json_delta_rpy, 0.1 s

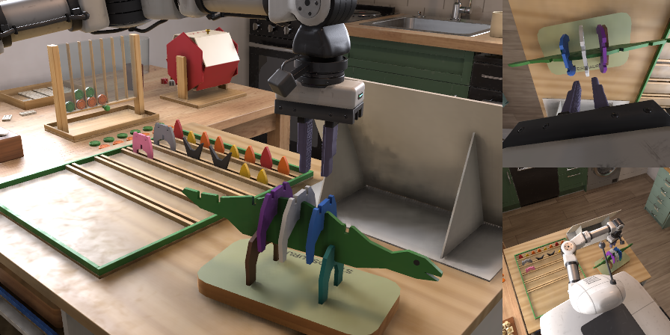R 593 -462 195, 0 0 -100, -18 98 0, 21. Base. Camera -56 -838 487, 74 56 -37, 60 -80 0

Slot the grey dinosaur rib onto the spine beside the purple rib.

{"arm": {"position": {"x": 9.4, "y": 20.9, "z": 2.1}, "rotation": {"roll": 0.2, "pitch": 0.1, "yaw": 2.8}}}
